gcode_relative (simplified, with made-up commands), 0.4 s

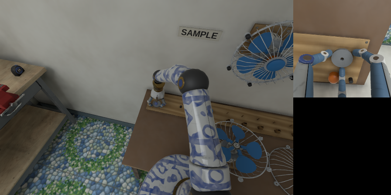R 577 226 783, 0 0 -100, 44 90 0, 61, tips 0 -37 146, 34 20 146, -34 20 146. Base. Camera 13 168 1547, 61 14 -78, 23 -97 0

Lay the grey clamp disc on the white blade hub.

G91 G1 X0.0 Y0.0 Z0.0 A0.0 B0.0 C0.0 S40.1
M100 (thumb) 0.0 6.2 0.0
M100 (index) -1.0 -0.7 0.0
M100 (middle) 2.8 -1.6 0.0
